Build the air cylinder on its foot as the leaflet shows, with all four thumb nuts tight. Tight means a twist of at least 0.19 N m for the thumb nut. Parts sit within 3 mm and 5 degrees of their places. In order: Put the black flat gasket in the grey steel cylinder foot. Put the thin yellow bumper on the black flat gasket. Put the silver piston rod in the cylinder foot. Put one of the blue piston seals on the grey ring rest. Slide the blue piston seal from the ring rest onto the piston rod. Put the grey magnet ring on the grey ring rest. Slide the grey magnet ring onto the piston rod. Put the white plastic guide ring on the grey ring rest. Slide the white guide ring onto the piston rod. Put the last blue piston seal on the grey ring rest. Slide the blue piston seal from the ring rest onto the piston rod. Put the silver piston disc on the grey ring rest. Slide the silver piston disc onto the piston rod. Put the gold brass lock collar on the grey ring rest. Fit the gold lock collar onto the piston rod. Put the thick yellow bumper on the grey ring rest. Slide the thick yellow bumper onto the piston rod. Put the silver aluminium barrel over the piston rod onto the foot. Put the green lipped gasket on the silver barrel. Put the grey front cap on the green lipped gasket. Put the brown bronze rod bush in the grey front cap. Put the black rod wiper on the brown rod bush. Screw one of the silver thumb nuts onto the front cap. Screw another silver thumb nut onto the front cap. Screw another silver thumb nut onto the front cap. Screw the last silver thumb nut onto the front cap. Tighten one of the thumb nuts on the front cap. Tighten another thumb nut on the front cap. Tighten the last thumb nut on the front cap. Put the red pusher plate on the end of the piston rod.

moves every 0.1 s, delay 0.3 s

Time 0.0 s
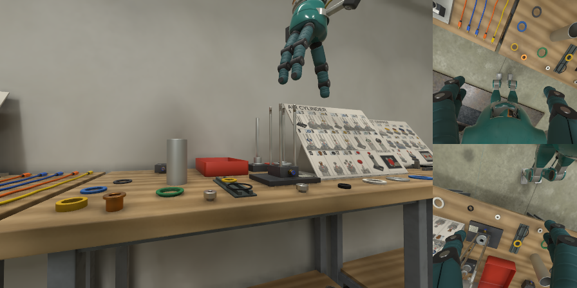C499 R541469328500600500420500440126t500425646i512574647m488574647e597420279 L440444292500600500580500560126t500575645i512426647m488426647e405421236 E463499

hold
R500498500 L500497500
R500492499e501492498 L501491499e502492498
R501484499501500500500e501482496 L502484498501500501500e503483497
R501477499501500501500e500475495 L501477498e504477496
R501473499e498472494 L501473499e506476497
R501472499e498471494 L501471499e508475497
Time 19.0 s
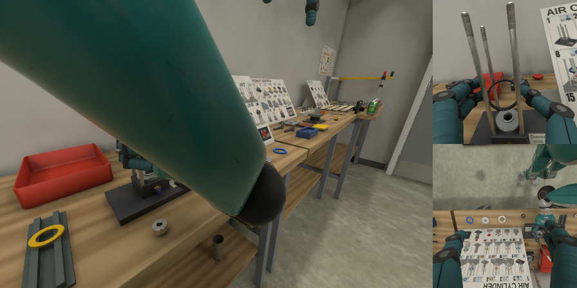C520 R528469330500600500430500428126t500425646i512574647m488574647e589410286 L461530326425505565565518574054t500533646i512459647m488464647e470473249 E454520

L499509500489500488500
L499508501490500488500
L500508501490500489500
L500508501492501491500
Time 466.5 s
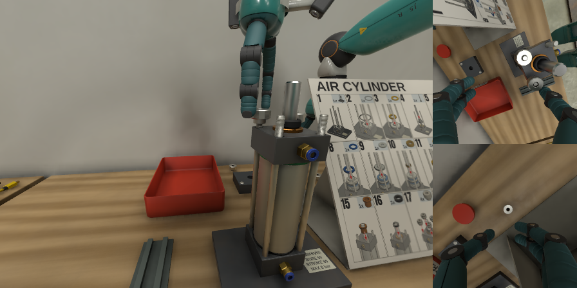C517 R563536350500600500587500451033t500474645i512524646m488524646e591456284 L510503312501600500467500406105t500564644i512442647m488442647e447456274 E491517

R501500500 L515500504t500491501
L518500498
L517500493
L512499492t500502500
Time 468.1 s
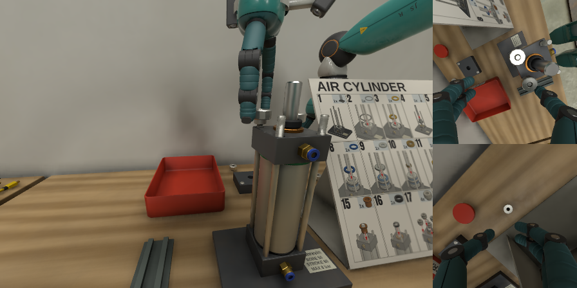C517 R563536350500600500587500451033t500474645i512524646m488524646e591456284 L511504307501600500466501406100t500559645i512442647m488442647e445456274 E491517

L492500509t500497501
L494499511
L497499513t500495501
L501500513t500493501
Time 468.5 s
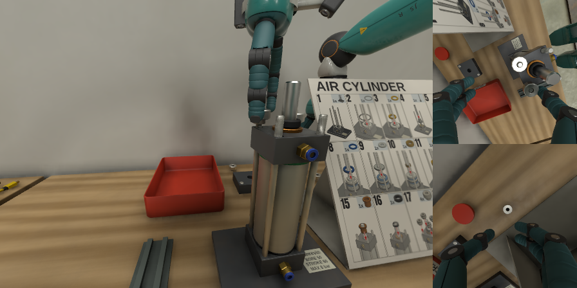C517 R563536350500600500587500451033t500474645i512524646m488524646e591456284 L511504310501600500467500406103t500562645i512442647m488442647e446456274 E491517

L507500511t500492501
L511500509t500492501
L515500504t500493501
L517499499
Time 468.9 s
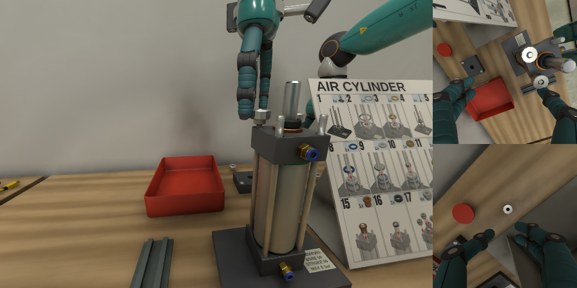C517 R563536350500600500587500451033t500474645i512524646m488524646e591456284 L510504315500600500466500406103t500562645i512442647m488442647e449456274 E491517

L518500494
L514500493t500502500
L509499500t500504500
L502499508t500504500
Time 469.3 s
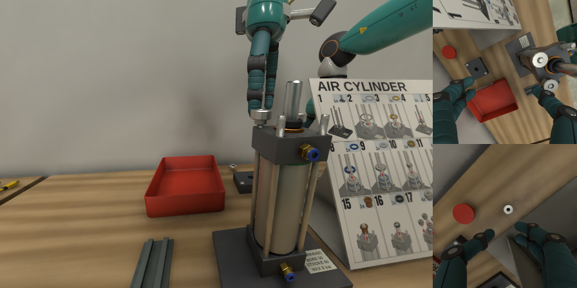C517 R563536350500600500587500451033t500474645i512524646m488524646e591456284 L515504316500600500466500406094t500553646i512442647m488442647e455456273 E491517

L486501511t500504499
L472502508
L470501493
L478501476
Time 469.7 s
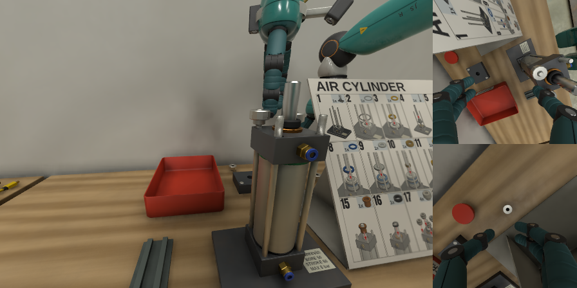C517 R563536350500600500587500451033t500474645i512524646m488524646e591456284 L517503317500600500466500406098t500557646i512442647m488442647e457456272 E491517

L498500470
L515500474
L519499489
L511499503
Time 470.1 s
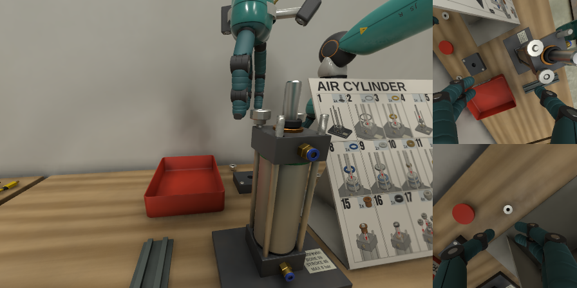C517 R563536350500600500587500451033t500474645i512524646m488524646e591456284 L507504312501600501467501406100t500559645i512442647m488442647e443456274 E491517

L501500507
L494500506
L492500508
L493501511t500496501
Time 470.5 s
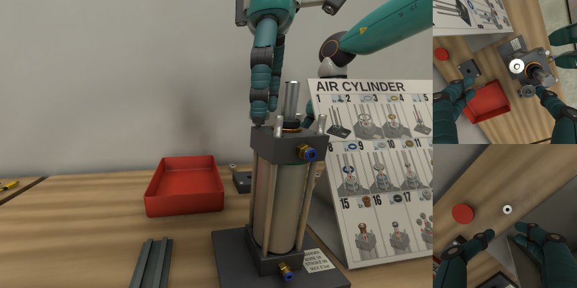C517 R563536350500600500587500451033t500474645i512524646m488524646e591456284 L512504308500600500466500406102t500562645i512442647m488442647e447456274 E491517

L497501513
L501501514t500494502
L506500512
L511499508t500493501
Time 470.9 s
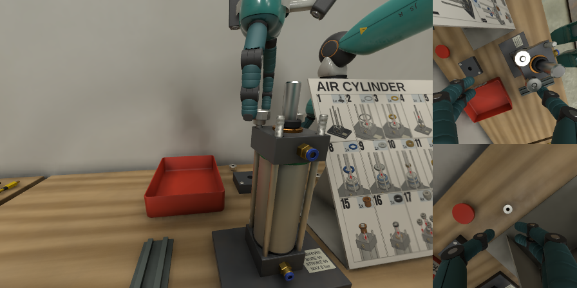C517 R563536350500600500587500451033t500474645i512524646m488524646e591456284 L509504312501600500467500406104t500563645i512442647m488442647e446456274 E491517

L514499504t500494501
L516499500t500496500
L516499495
L514499493t500502499
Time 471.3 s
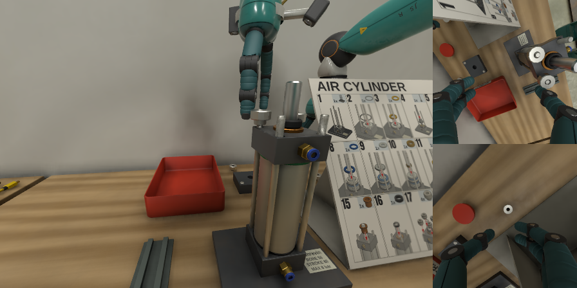C517 R563536350500600500587500451033t500474645i512524646m488524646e591456284 L511504316500600500466500406098t500557646i512442647m488442647e452456273 E491517

L509500500t500504499
L506500507t500505499
L503499506
Lt500502500
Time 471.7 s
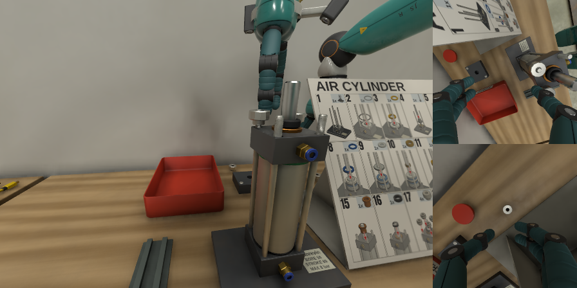C517 R563536350500600500587500451033t500474645i512524646m488524646e591456284 L517503315500600500466500406095t500554646i512442647m488442647e457456272 E491517

L500500500
Lt500501500
hold
hold
